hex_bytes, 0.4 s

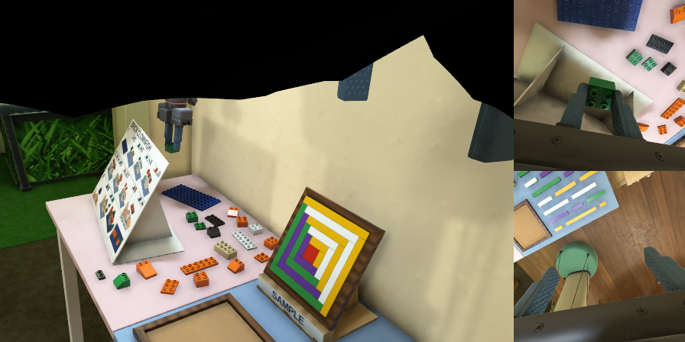R 93 54 249, 0 100 0, 35 0 -93, 110. L -230 448 1272, -7 99 -7, 74 0 -67, 30. Base. Camera 672, 2 38 93, 100 -6 0

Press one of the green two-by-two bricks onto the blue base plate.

807800803800800800000A725D4B76809803775D05800800800
